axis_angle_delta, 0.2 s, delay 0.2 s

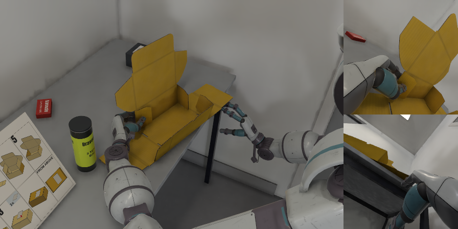R 556 -528 687, 100 1 -8, 8 0 100, 119, tips 21 -14 152, 30 128 154, 6 130 155. L 794 -174 850, -21 -94 -26, -96 25 -14, 0, tips 28 -48 152, 31 -70 153, 6 -64 156. Base. Camera 205 752 1810, 33 -69 -65, -88 -47 4

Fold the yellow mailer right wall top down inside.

right position: 0.0 0.0 0.0; thumb: 0.0 0.0 0.0; index: 0.0 0.2 0.0; middle: 0.0 -0.1 0.0
left position: 0.0 0.0 -0.2; rotation: 0.80 0.40 -0.45 0.1; gripper: 0.0; thumb: -0.3 -3.0 -1.3; index: -0.2 2.2 -1.0; middle: 0.1 1.2 -0.6
base: 0.0 0.0 0.0
